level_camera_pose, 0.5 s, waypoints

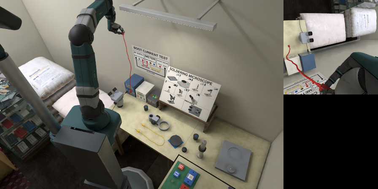R -188 583 1143, 65 71 26, -76 57 32, 1, tips 16 35 124, 16 57 126, 7 45 62. Base. Camera 2156, -7 72 69, 100 9 0
R453646536565571526424557532001t500500500i500500500m500500500 B500500500

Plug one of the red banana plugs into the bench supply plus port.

R449645537562565543426567506000t501510497i501490496
